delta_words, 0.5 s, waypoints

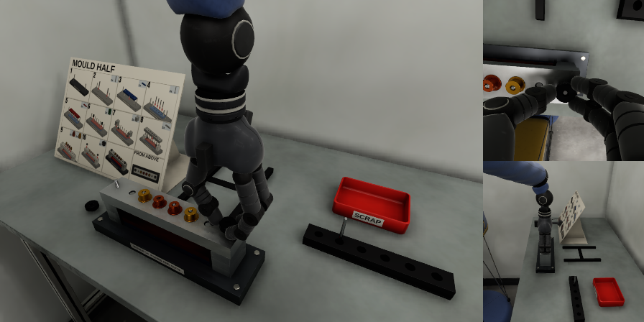R -26 308 312, 0 100 0, 89 0 -46, 16, tips 0 -20 176, 15 19 177, -15 18 177. Base. Camera 435, 0 54 84, 100 1 0

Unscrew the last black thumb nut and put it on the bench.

R near 2 ccw 51 close 14t500512495i500491497m500492497 B500500500
